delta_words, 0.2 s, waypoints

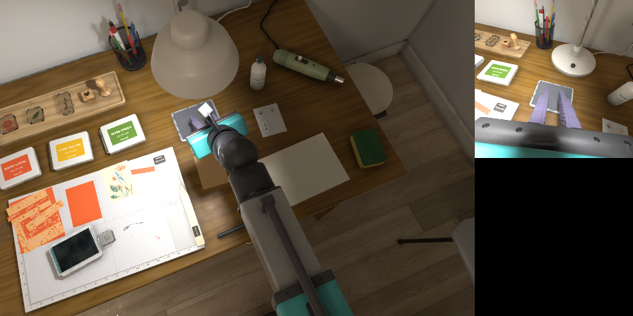R -90 820 400, -37 68 63, 87 1 50, 22. Camera 900, 1 94 33, 100 -1 0

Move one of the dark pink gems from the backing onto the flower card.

R right 48 down 3 away 21 cw 4
